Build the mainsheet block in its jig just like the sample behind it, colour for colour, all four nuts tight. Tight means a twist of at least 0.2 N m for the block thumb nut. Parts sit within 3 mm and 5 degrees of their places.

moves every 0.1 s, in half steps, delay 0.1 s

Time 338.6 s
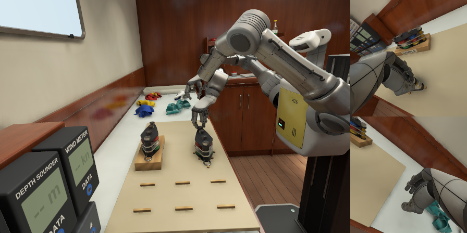C518 R526574560500600500400500501035t514525634i526576635m507576635r489544571e627528602 L525588471500600500586500551017t516467634i526434635m507434635r489453560e557491411

L501498498502604501500t500484495
L503498497502570501500t500484495
L501498496502528501500t500484495i499506498
Lt499484496
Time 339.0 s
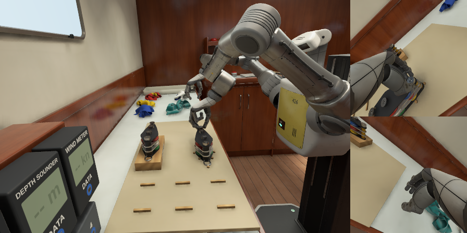C518 R526574559500600500400500501035t514525634i526576635m507576635r489544571e627528602 L525588471500600500599500484017t516467634i526434636m507434635r489453560e555492393

Lt499484496
L501498498500506500500t499484495
L501498498500542500500t499484495
L501498498500578500500t499484495e480538419
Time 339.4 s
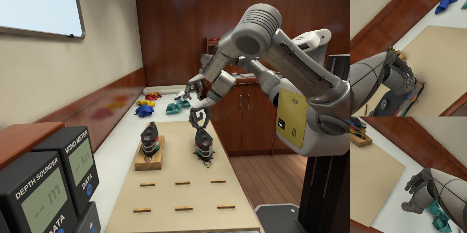C518 R526574560500600500400500501035t514525634i526576635m507576635r489544571e627528602 L525588471500600500598500480017t516467634i526434635m507434635r489453560e554492391

L501498498502564501500t499484495
L501498498t499485495
Lt499484495
Lt499484495i499508497
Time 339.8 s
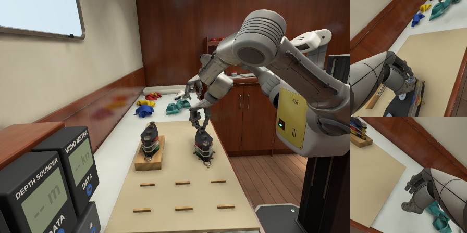C518 R526574559500600500400500501035t514525634i526576635m507576635r489544571e627528602 L525588471499600499583500445017t516467634i526433636m507435635r489453560e552498380

Lt499485496i499507498m500504499
L502496501t500493498i499503499m500502499
Lt500501500i499500500m500499500
Li500499500
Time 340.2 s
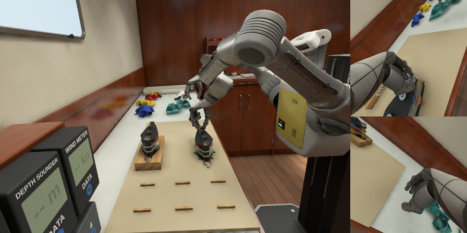C518 R526574560500600500400500501035t514525634i526576635m507576635r489544571e627528602 L525588471500600500583500445017t516467634i526433635m507435635r489453560e552498379

Lm500499500
L502496499t500500499i500499500m500499500
L502494499i500498500m500498500
L502494499501478498500t499504500i500494500m500494500r500501501
